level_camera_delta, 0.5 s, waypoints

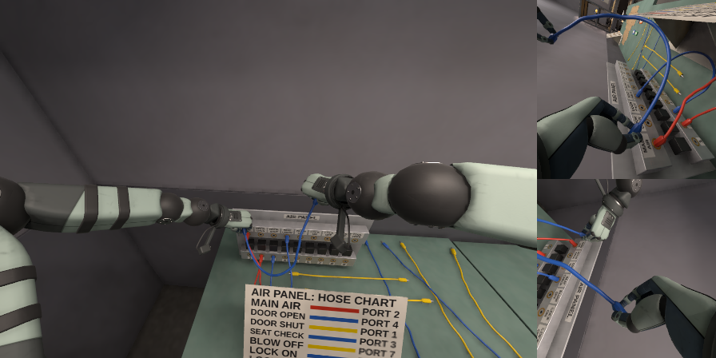R 124 305 344, 30 80 52, -76 -13 64, 3, tips 13 28 104, 13 50 105, 6 38 52, -8 36 47. L -80 483 391, 3 93 37, -98 11 -18, 4, tips 15 -27 105, 14 -48 106, 5 -38 53, -8 -36 47. Base. Camera 1598, 0 58 82, 100 0 0

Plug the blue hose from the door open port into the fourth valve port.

R459490502504485499497t501510497i502490496r500500500 L537544501495528496496t500488497i502512495m500500500r500501501 B500500500
